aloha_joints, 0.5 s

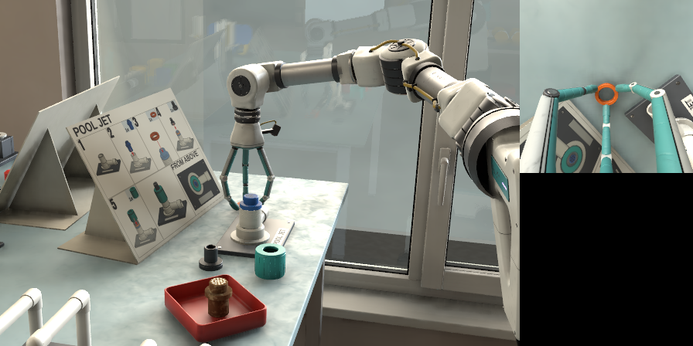R joints -48 106 40 60 -73 78 61, 538 -652 16, 0 0 -100, -18 98 0, 41, tips 0 -26 199, 23 14 199, -23 14 199. Torso joints 220. Base. Camera 334 989 638, 10 -94 -31, -99 -11 2
[-0.837, 1.859, 0.699, 1.050, -1.279, 1.366, 1.063, 0.23, 0.000, -0.026, 0.199, 0.023, 0.014, 0.199, -0.023, 0.014, 0.199, 0.220, 0.000, 0.000, 0.000]

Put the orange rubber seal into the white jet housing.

[-0.814, 1.858, 0.697, 1.052, -1.286, 1.386, 1.065, 0.15, 0.000, -0.016, 0.197, 0.009, 0.006, 0.195, -0.010, 0.006, 0.196, 0.220, 0.000, 0.000, 0.000]
